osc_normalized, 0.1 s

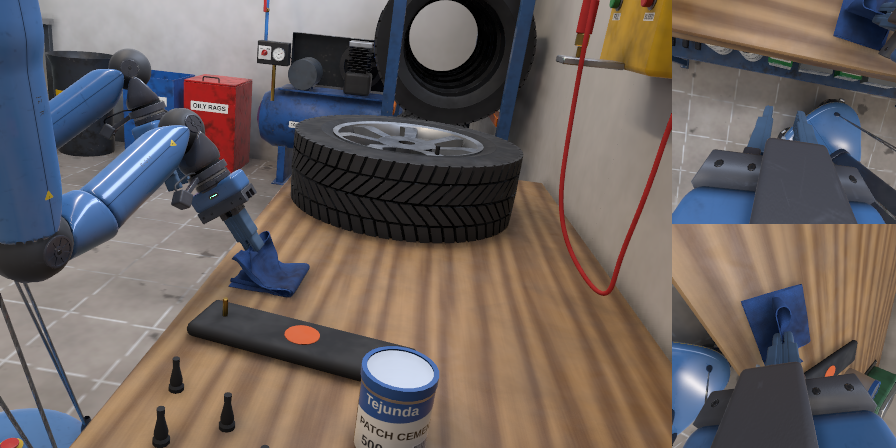R 452 -143 59, 41 -41 -81, 51 -63 58, 3. L 417 97 107, 29 -29 -91, -71 -71 0, 32. Camera -23 -949 454, 59 73 -35, 79 -60 9

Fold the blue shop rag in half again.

[-0.027, 0.032, -0.048, 0.000, 0.000, 0.000, 0.90, 0.000, 0.000, 0.000, 0.000, 0.000, 0.000, 0.33]
